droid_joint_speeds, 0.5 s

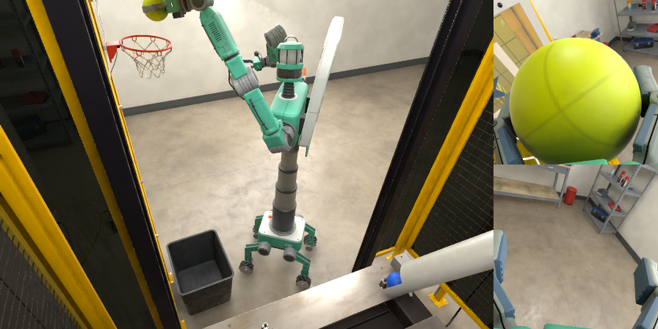R joints 159 -15 -55 143 -62 83 -144, 428 -427 749, 96 17 -22, 20 -97 12, 116. L joints 158 16 68 27 107 69 0, 556 345 1272, 98 2 -19, -1 -99 -17, 103. Torso joints 486. Base. Camera -185 1550 1591, 22 -74 -63, -96 -28 0

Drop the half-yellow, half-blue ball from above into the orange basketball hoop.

[0.00, 0.01, 0.00, 0.00, 0.00, 0.00, 0.00, 0.00, 0.02, 0.24, -0.17, 0.18, -0.22, -0.21, 0.40, 0.19, 0.000, 0.000, 0.000, 0.000]
